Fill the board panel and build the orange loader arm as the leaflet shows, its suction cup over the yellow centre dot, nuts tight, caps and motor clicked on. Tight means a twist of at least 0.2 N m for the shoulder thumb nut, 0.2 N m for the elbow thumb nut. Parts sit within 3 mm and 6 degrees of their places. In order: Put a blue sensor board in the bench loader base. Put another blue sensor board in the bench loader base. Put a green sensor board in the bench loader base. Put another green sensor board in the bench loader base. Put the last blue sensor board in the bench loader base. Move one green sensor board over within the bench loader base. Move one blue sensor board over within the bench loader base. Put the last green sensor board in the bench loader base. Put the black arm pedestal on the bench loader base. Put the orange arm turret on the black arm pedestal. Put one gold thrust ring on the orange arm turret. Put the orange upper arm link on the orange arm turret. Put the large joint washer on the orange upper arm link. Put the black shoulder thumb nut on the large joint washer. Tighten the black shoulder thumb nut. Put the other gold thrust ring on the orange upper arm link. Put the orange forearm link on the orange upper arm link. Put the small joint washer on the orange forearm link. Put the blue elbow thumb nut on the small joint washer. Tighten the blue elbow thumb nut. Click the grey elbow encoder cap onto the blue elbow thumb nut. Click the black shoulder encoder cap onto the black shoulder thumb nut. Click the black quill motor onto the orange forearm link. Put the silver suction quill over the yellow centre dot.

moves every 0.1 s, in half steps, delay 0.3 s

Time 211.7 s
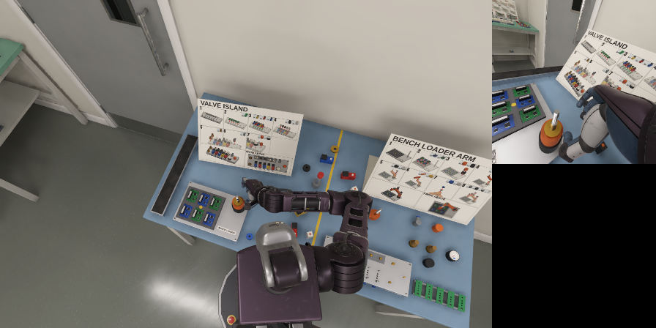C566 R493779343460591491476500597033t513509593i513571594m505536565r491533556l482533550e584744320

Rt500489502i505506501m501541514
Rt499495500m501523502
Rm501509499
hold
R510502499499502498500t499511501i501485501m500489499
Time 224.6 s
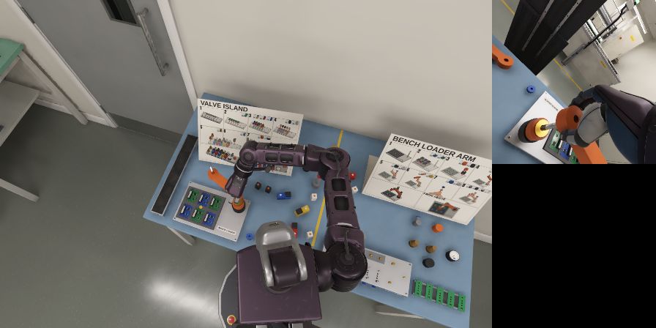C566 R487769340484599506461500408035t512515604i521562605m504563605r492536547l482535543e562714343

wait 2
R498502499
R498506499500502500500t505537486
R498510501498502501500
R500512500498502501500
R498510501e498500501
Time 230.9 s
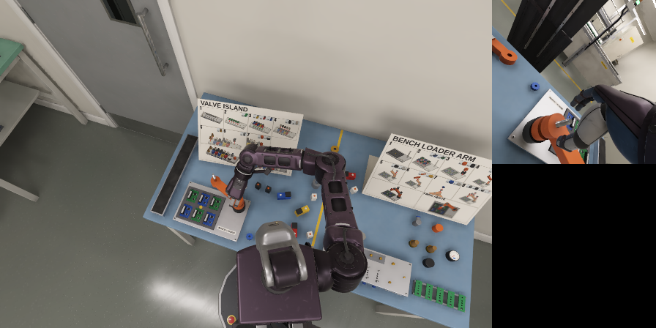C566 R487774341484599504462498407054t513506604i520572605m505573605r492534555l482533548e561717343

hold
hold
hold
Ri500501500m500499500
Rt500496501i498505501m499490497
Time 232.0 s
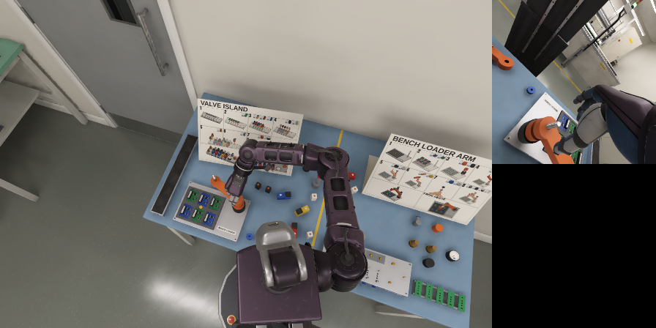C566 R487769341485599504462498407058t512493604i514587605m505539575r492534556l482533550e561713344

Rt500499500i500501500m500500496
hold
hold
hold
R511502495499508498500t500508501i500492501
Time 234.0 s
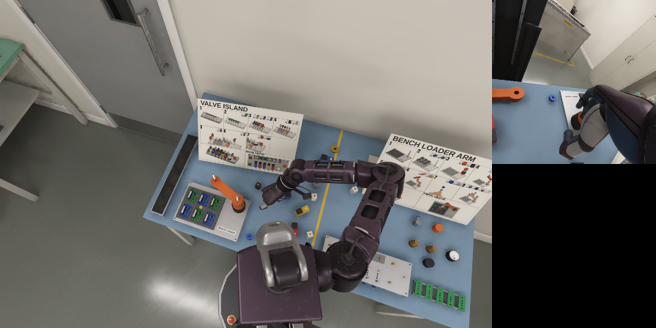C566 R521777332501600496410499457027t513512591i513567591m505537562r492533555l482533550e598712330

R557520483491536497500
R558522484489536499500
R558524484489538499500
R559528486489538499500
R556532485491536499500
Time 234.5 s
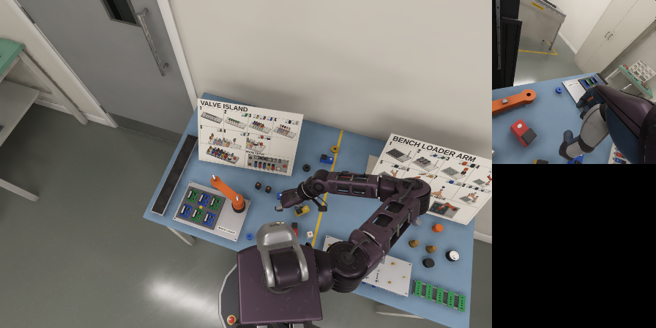C566 R536782328500599487401499489028t513511591i513567591m505537562r492534555l482533550e613711317

R556538485492536500500
R548542487492530500500
R541546490492526500500
R525542492496516501500
R510532497500508500500
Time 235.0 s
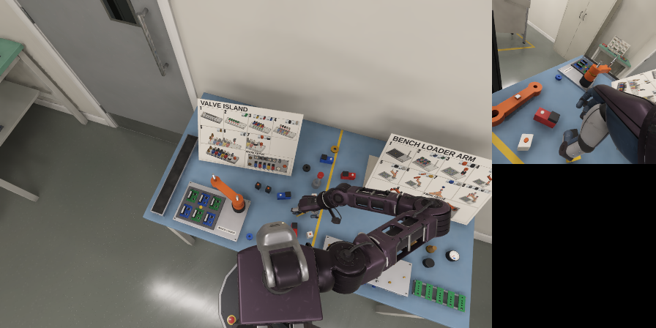C566 R552791324494597478403499524028t513511591i513567591m505537562r492534555l482533550e623711301

R502516499
R498506501
R498500499
hold
hold
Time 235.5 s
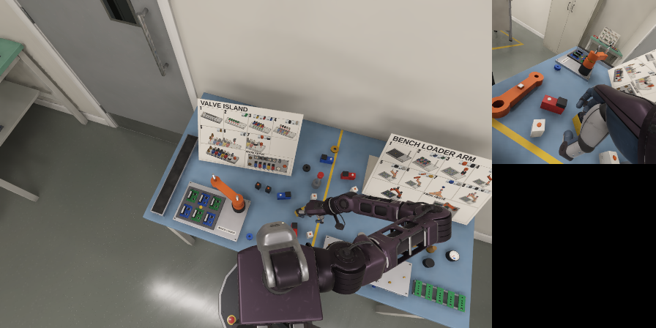C566 R556798323492597477405500532028t513511591i513567591m505537562r492534555l482533550e623713299

B499496500
B496486501
B491473501
B487462502
B485455502
B485454502
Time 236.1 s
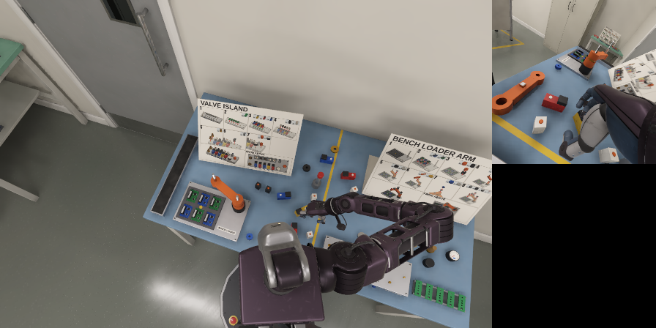C566 R560798322493597477405500532028t513511591i513567591m505537562r492534555l482533550e629713298

B486459502
B489469502
B494482501
hold
hold
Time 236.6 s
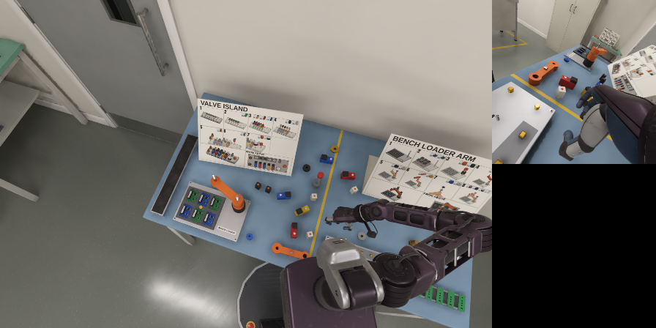C566 R584798315492597477405499531028t513511591i513567591m505537562r492534555l482533550e651713293

hold
hold
hold
hold
hold
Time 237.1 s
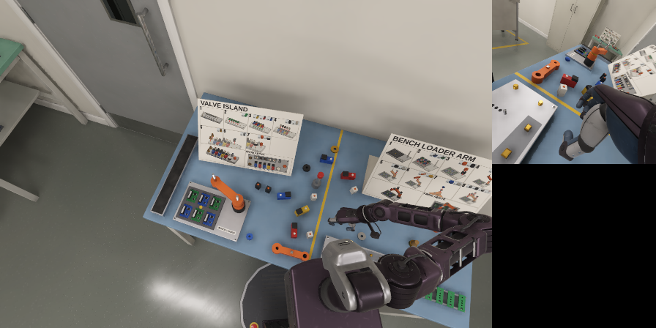C566 R584798315492597477405500531028t513511591i513567591m505537562r492534555l482533550e652713292

hold
R510500497498506501500
R524500495496514501500
R539502490494524502500
R547504488492528502500
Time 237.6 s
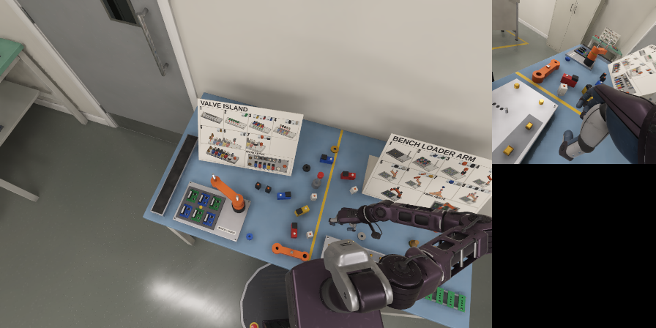C566 R586798315492597477405500532028t513511591i513567591m505537562r492534555l482533550e653713291

R550506487493532504500
R552508486491532505500
R553508488491532505500
R551510489493532504500
R545512490495528504500
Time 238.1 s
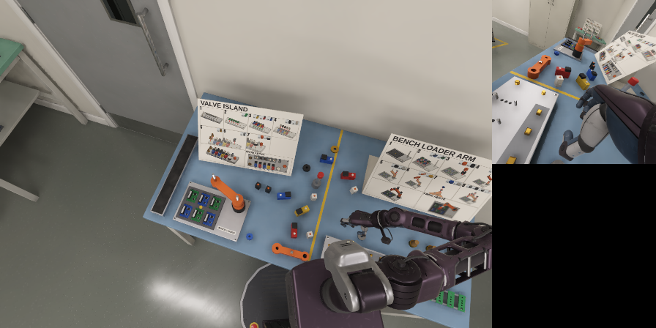C566 R597799312483595474416500554028t513511591i513567591m505537562r492534555l482533550e657710281

R535516491497522503500
R524518495497514503500
R511516497498508501500
R504510499
R500504500500502500500
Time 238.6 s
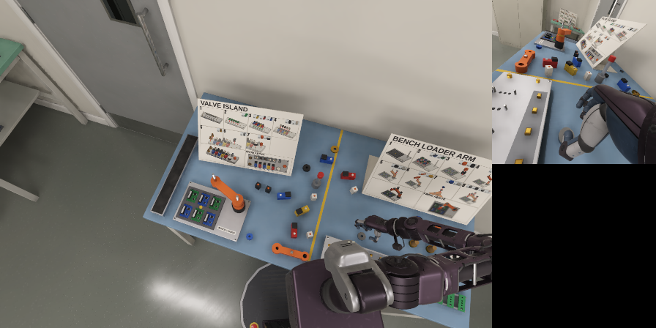C566 R608803310474593474429500571028t513511591i513567591m505537562r492534555l482533550e659709276

R498500501
hold
hold
hold
hold
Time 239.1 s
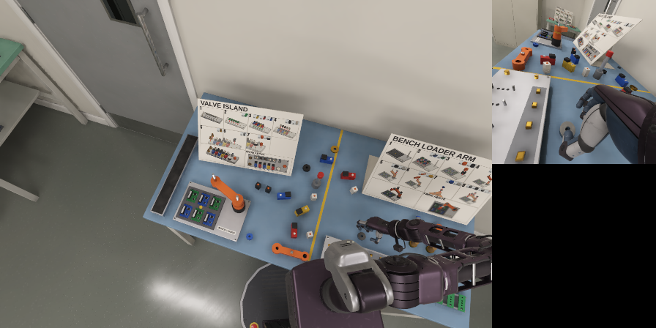C566 R609804309473593474431500573028t513511591i513567591m505537562r492534555l482533550e659710275

hold
hold
R497498503
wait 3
R498518501
R496538501
R496548501
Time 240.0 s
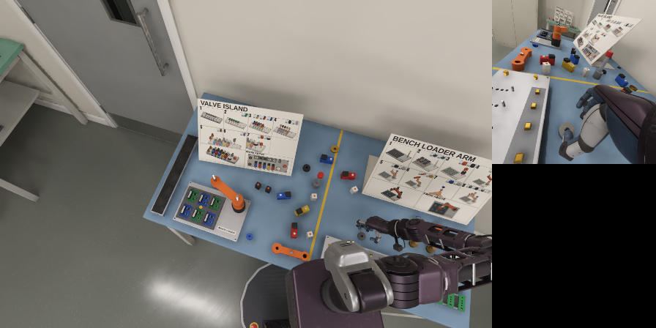C566 R609804310473593474431500573028t513511591i513567591m505537562r492534555l482533550e659710275

R498548501e487546498
R498540499e488540493
R499528498e491528492
R500514500
hold
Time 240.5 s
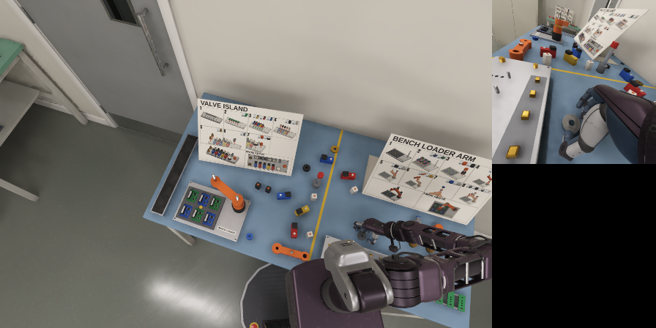C566 R608815310472593474431500572028t513511591i513567591m505537562r492534555l482533550e656719276

hold
Rt500504500i500495500
Rt501505500
hold
Ri500495500
Rt500503500i501495500
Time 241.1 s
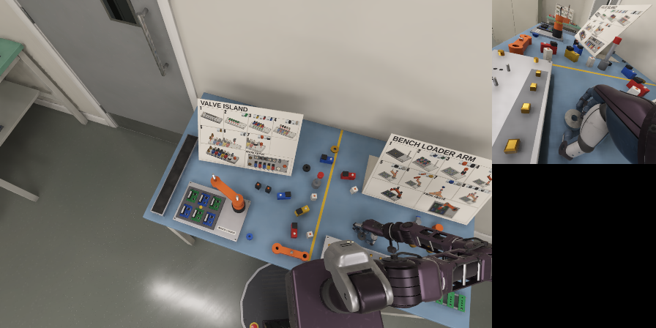C566 R609817310473593474431500572027t513512591i513567591m505537562r492534555l482533550e655721275

hold
Rt499497500i501495500
Ri501495500
Rt499499500i500499500
R498500501t500504500i500499499m500500499r500500499l500500499
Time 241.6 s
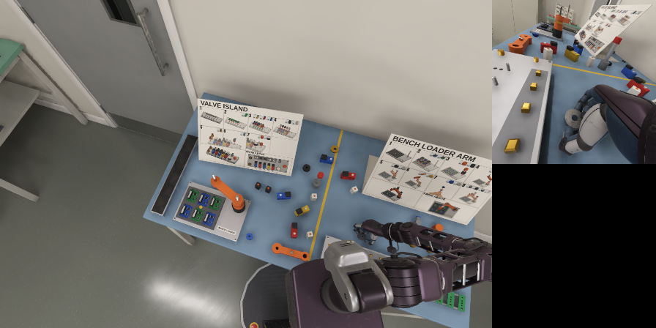C566 R609817310473593474431500572019t514516590i514559591m505537562r492534555l482533550e655721275

Rt500506499i500498498m500500497r500500497l501500498
hold
Rt500504499i501495499m500500497l501500498
Rt499501500i500496500m500500497r500500498l500500498
Rl500500498
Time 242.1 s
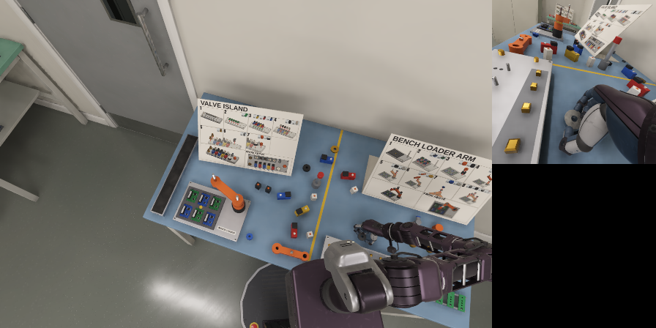C566 R609817310473593474431500573017t514517590i515557591m505537561r492534554l482533549e655721275

Ri500496499m500500498r500501498
R498488501t500502499l500501499
R498466501
R496436501t500501499
R494410500
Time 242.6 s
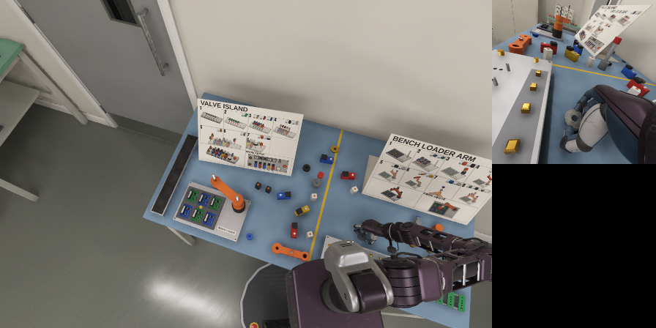C566 R609816310473593474431500573017t514518591i514557592m505537557r492534551l482533546e656720275

R485394500498498501500
R474392504
R452410506498494501500t500502499i501495498
R423440507500492500500t500503499m500500499r499501499
R400474509500490500500i501494498m500501498l500500499
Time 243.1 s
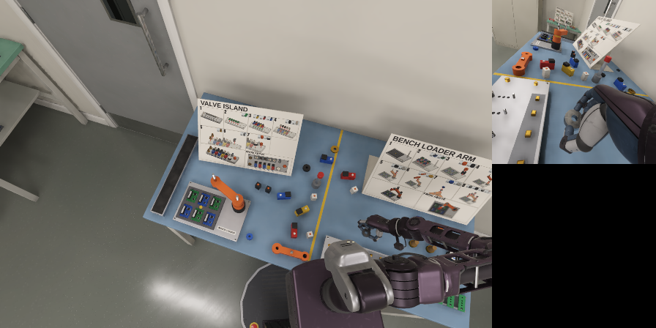C566 R607797310473593474431500572017t514518590i514557592m505537557r492534550l482534545e660707273

R389496513501490502500t500504499r500501498
R385508514499490502500t499503499i501495498m500501498l500501498
R386510512498488501500t499502499
R386510510500488500500
R386510510502490499500t500503498i501494497
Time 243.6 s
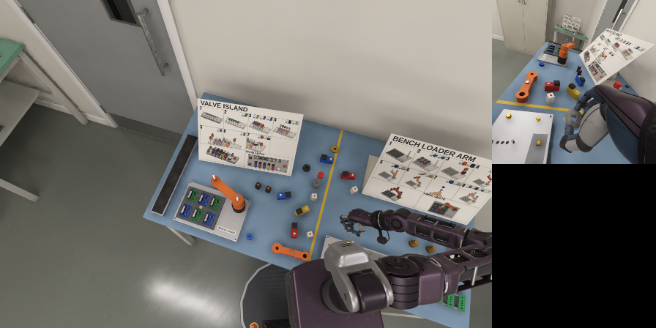C566 R583787312475593471424500565017t514519591i514557592m505538554r492535549l482534544e658711279

R386512510500490500500r499501499
R390512510500490500500i501494498m500500499
R399510510502490499500
R411508508502490499500
R431506506500492500500
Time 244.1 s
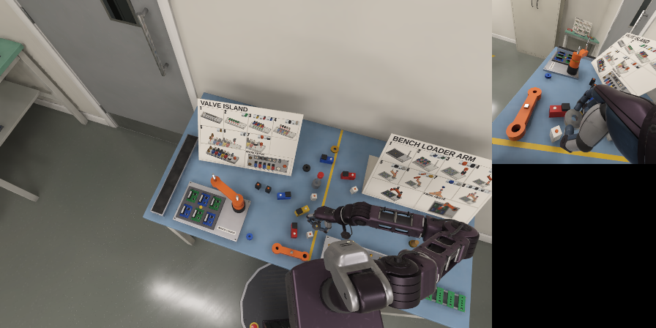C566 R557790315478592469419500558016t514519591i514558591m505538554r492536548l482535543e647728291

R453504504
R473500500500498500500t500502499
R487500500t499500499i500496498m500500501
Ri500496499m500499502r500499502l500499501
Rm500499503l501499502
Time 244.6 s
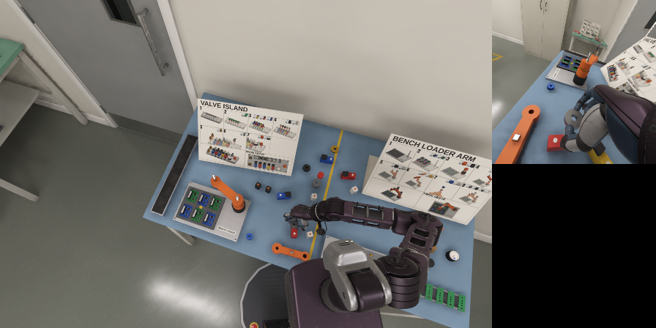C566 R539792316480592467415500553016t514519591i515558592m505538553r491536547l482535543e632741301

Rm500499503r500499502
hold
hold
R499500498
hold
hold
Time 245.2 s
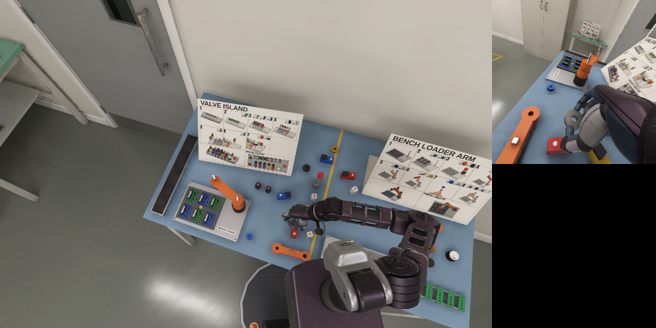C566 R538792316480593468415500552017t514518590i514558592m505537557r491535550l482534545e630741301

hold
B501503497
B502512490
B504525480
B507538469
B510548461
B512556455
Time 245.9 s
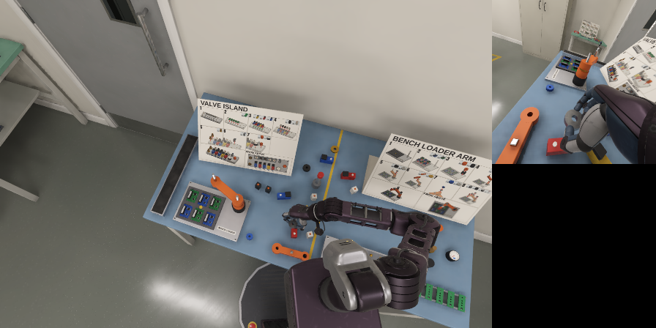C566 R536792317479592468417500555017t514518590i514558592m505537557r491535550l482534545e627741299

B513560451
B513561449
B513559451
B512554455
B510547461
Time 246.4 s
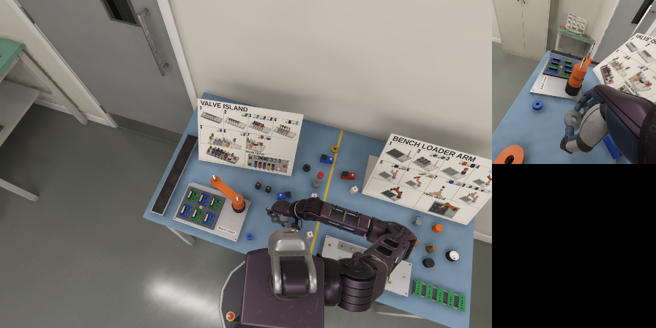C566 R518792323474593472427500568017t514518590i514558592m505537557r491535550l482534545e606741290

B507537470
B505525479
B502512490
hold
hold
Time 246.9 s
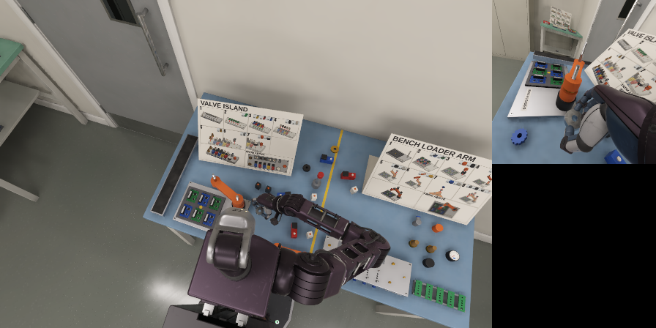C566 R506792330471593475436501577017t514518590i514558592m505537557r491535550l482534545e590741286

hold
hold
Rt501501500r500500501l500500501
hold
hold
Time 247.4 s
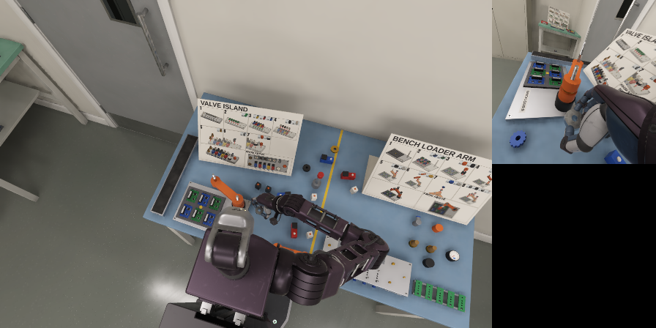C566 R506792330471593476437500578017t514518590i514558592m505537557r491535550l482534545e588741286

R498478501
R490456503
R474436512500498500500
R456428522500494500500
R438436531500492500500
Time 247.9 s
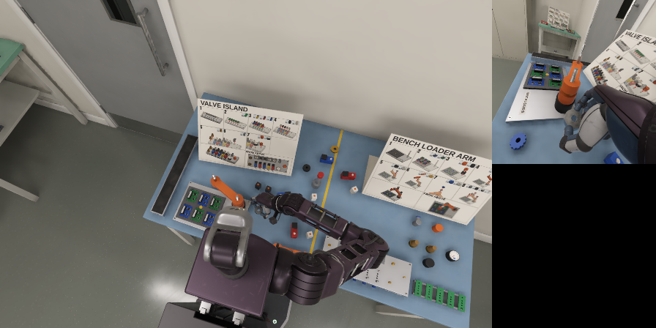C566 R505788331471593476437500578017t515518591i514557592m505537557r491535551l482534546e589740287

R428452537500492500500
R429474534500492500500
R440490529
R460506519502496499500
R478514509
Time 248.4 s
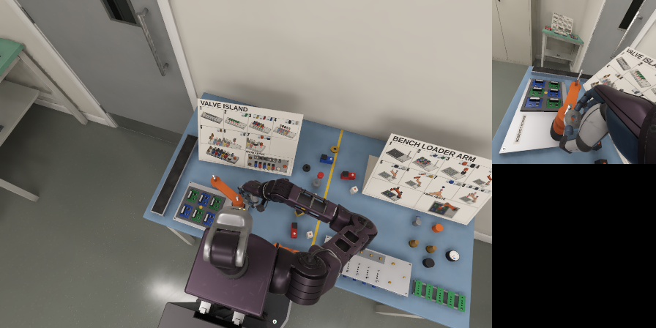C566 R491774338472593474432500574017t515518591i514557592m505537557r491535551l482534546e579741302

R490512503
R498506501500500500500
hold
hold
hold
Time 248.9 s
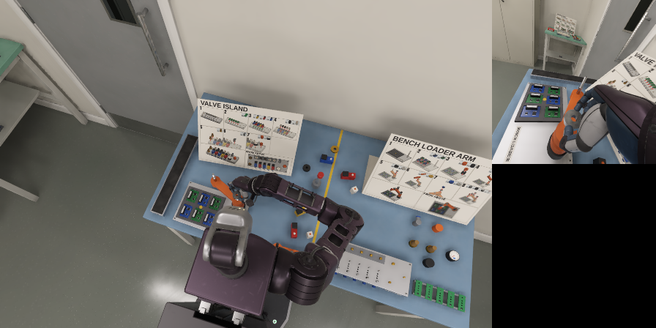C566 R486776341473593474431500572017t515518591i514557592m505537557r491535551l482534546e574743306

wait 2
R496502499
R496504499
R496508501
R496510501
R498512499
R498512499
R498512499
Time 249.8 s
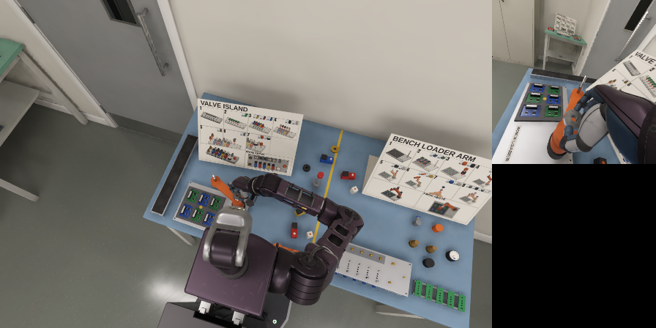C566 R486778341473593474431500572017t515518591i514557592m505537557r491535551l482534546e573743305

R498510501
Rt499501499
hold
hold
R498518499
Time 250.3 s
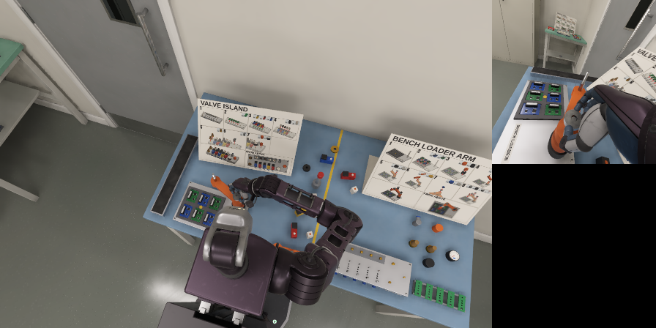C566 R485780341473593474431500572017t515518591i514557592m505537557r491535551l482534546e573744305

R498536499
R498538499
R498528499
R498516501
hold
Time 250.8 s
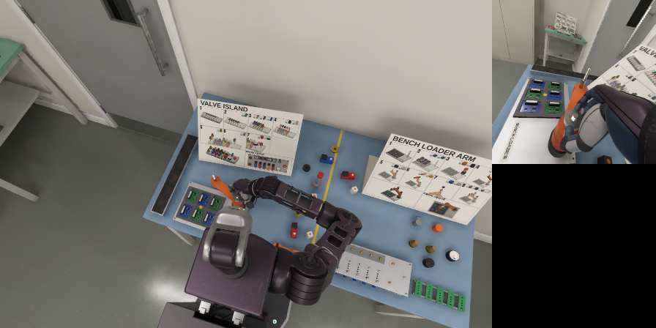C566 R485784341473593474431500572017t514518591i514557592m505537557r491535551l482534546e573745304

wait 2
Ri500499500
Rt500499500i500501500
Rt500496500i500503500
Rt499494500i499505500
Rt499491500i499510499m500500503r500500502l500500501
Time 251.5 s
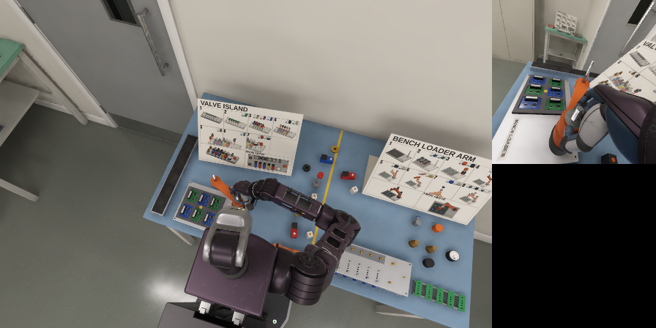C566 R486788341473593474431500572017t514518590i514558592m505537557r491535551l482534546e572747303

Rt498492500i499511499m500500504
Rt498493500m500500504l500500501
R498498501t499501500i499503500m500500503r500500502l500500501
R501484504t500503500l500500501
R507468508i500498501l500500501
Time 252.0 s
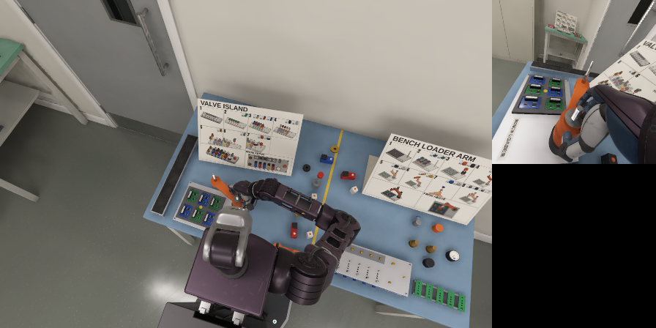C566 R486788341473593474431500572031t513509591i513568591m505536560r491535552l482534547e572747303

R512450513i500497501l500500501
R515440516r500499501
R513442515i500499500
R510452514e514470519
R507466508
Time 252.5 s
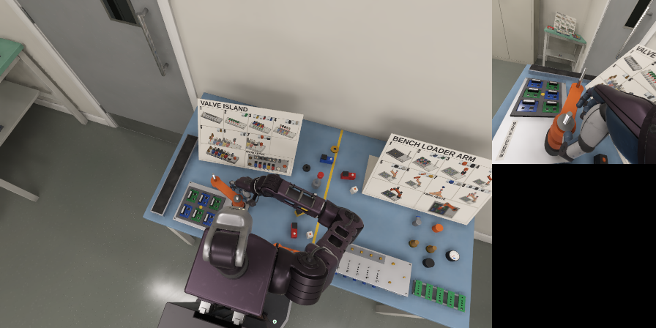C566 R488780343473593474431500572029t512511591i513568592m505536562r491535554l481534548e574744304

R504478507r500500501
R501488504
hold
hold
hold
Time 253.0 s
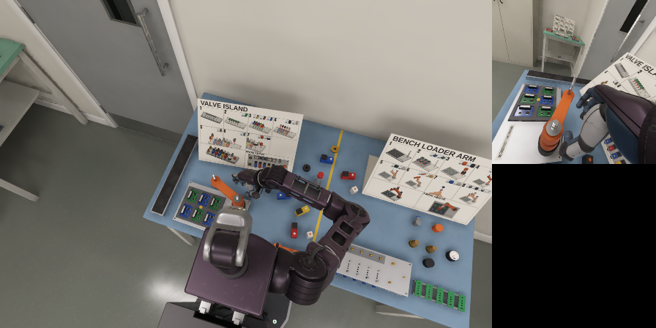C566 R490771346473593474431500572028t513511591i513567592m505536562r491534555l481534549e577738308

Rt501500500i500501501m500500501
Rt501497506i501505508m500501510
R498500499t503490512i502513513m499510528
Rt502483512i505518511m499535540
Rt499482506i505512505m500546532l501499501
Ri505505501m501538516
Ri503503499m501524502l501499501
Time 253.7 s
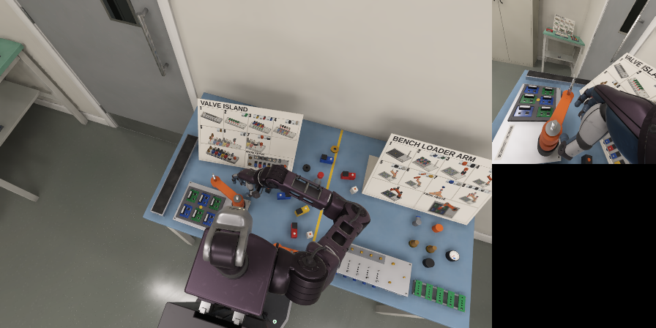C566 R491771346473593474431500572050t515501602i515582604m504546590r491534556l481534549e577737308

Rm501512499
hold
hold
hold
hold
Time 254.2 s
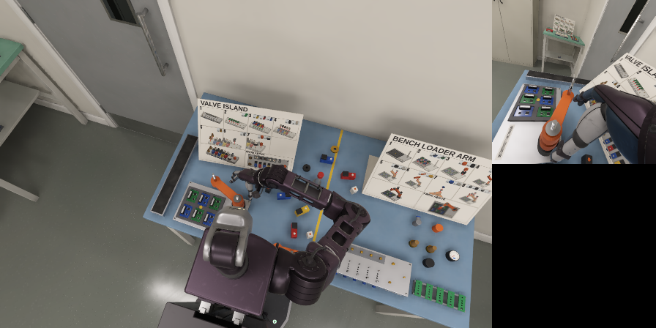C566 R491771346473593474431500572081t513490603i520586605m505588605r491534556l482533550e577737308

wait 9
R500500500500502500500t500502501i500501500m500498501
R512500507501508498500t500517501i500490500m500487500
R528500517503516495500t500516501
R547498525505526494500t500513500i500490499m500489499
R560498532506534492500t500503499i500492499m500493500
R567500534507538489500t500504500i500496500m500495500
R567500536505538490500i500496500m500495500
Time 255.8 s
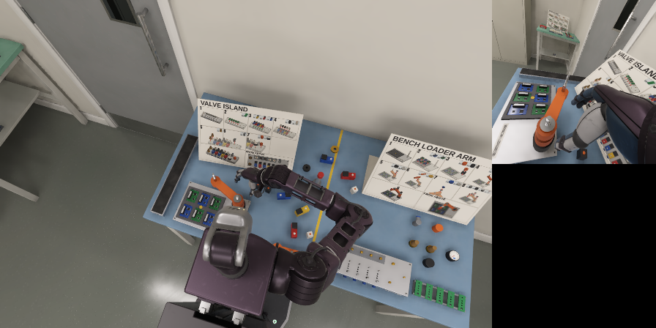C566 R496770349473594479439500579059t513505605i520575605m505577605r491534556l482533550e580737305

R567500536505538490500t500505500i500499500m500499500r500500499
R567500536505538488500t500509500i500496500m500498500r500500498l500500499
R567500536503538489500t500502500i500499500r500500499l500500501
R566502538503538489500t500498500m500498500l500500501
R566504538502538487500r500500501l500500501
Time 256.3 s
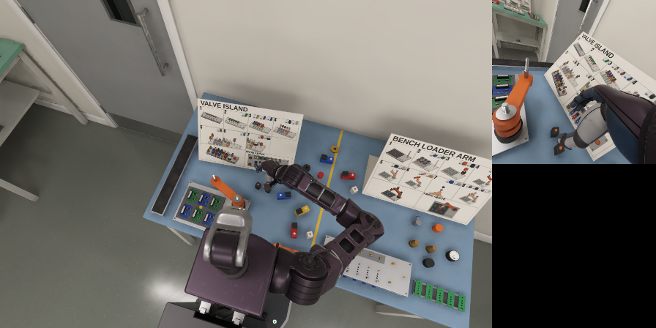C566 R513771358475596491466500594049t513510604i519570605m505572605r491534556l482533550e585736300

R565506537502538487500
R567510536500538487500
R568514538500538487500
R566518538498538488500e497496509
R566524538498538488500
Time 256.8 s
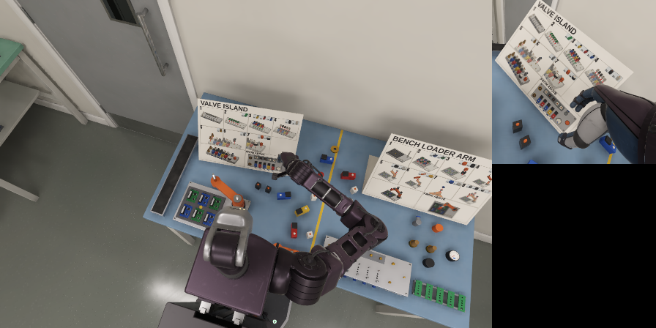C566 R533772369484599500503500600047t513510604i520569605m505570605r491534556l482533550e587735298

R566532538498538488500
R566544538498538488500
R563560535497536489500
R556576533497532490500
R538580522498522492500
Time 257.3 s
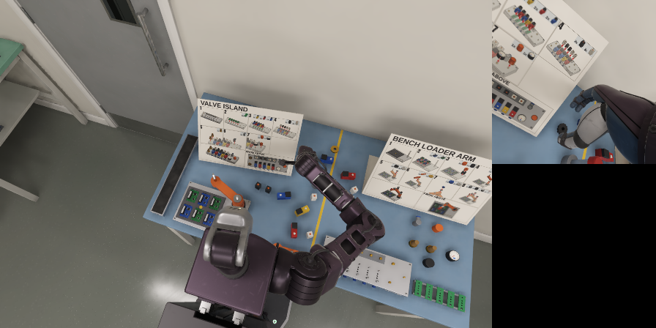C566 R549778378494600502532500595048t513509604i520569605m505570605r491534556l482533550e586735300

R522576512499514496500
R508556506499506498500
R501538502
R498518499
hold
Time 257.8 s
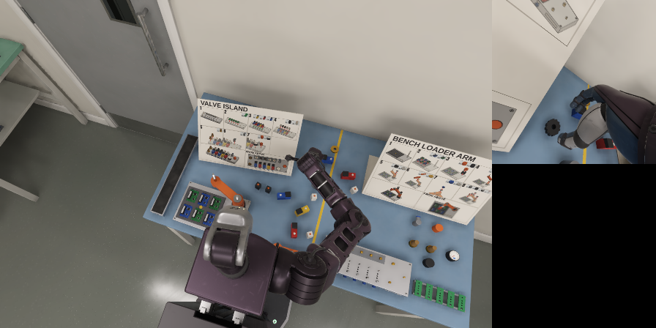C566 R560798384500600499552501585048t513509604i520569605m505570605r491534556l482533550e577742303

R498500499
hold
hold
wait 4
R498498499
hold
